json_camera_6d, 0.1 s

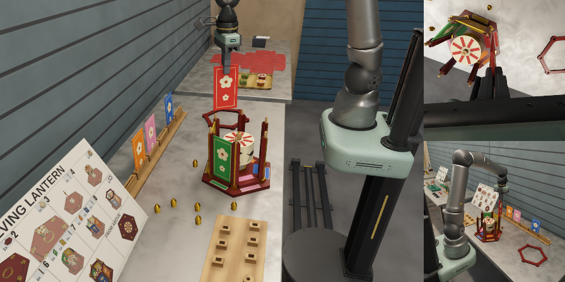R 45 -234 1043, 0 85 52, -30 -50 82, 2. Base. Camera 1514, 0 -86 -52
{"arm": {"position": [0.045, -0.234, 1.043], "rotation": [-0.955, 0.154, -0.254, -0.297, -0.496, 0.816], "gripper": 0.002}, "base": [0.000, 0.000, 0.000]}

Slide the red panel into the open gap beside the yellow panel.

{"arm": {"position": [0.056, -0.230, 1.039], "rotation": [-0.938, 0.183, -0.294, -0.347, -0.480, 0.806], "gripper": 0.000}, "base": [0.000, 0.000, 0.000]}
